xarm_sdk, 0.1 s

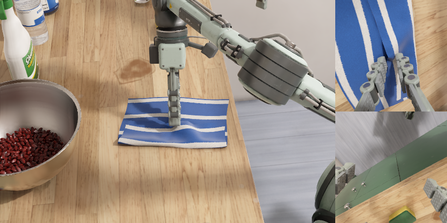R 481 19 1060, 0 0 -100, 0 100 0, 116. L 499 374 941, -25 32 -91, -57 72 41, 18. Camera -78 1001 1771, 50 -52 -69, -76 -65 -6
right.set_servo_cartesian([481.1, 19.2, 1060.0, 180.0, 0.0, 180.0])
right.set_gripper_position(850)
left.set_servo_cartesian([498.5, 373.6, 940.7, 156.1, 0.1, -141.6])
left.set_gripper_position(135)

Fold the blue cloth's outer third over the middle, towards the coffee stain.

left.set_servo_cartesian([499.4, 373.0, 942.7, 156.1, 0.1, -141.6])
